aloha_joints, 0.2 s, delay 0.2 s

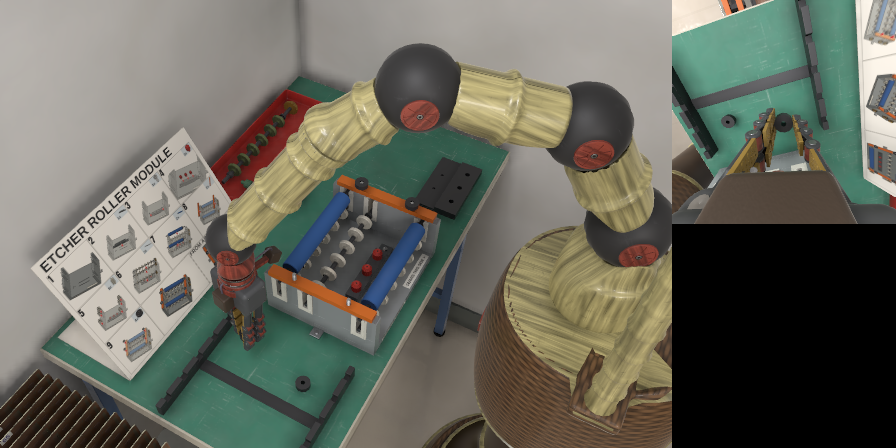R joints -26 31 35 79 0 34 -50, 584 271 76, 1 0 -100, 97 -24 1, 27. Torso joints 361. Base. Camera 95 818 1232, 31 -57 -76, -88 -48 0
[-0.455, 0.540, 0.610, 1.377, -0.001, 0.602, -0.877, 0.20, 0.361, 0.000, 0.000, 0.000]

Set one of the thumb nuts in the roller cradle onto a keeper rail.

[-0.448, 0.475, 0.593, 1.412, -0.001, 0.654, -1.186, 0.14, 0.361, 0.000, 0.000, 0.000]
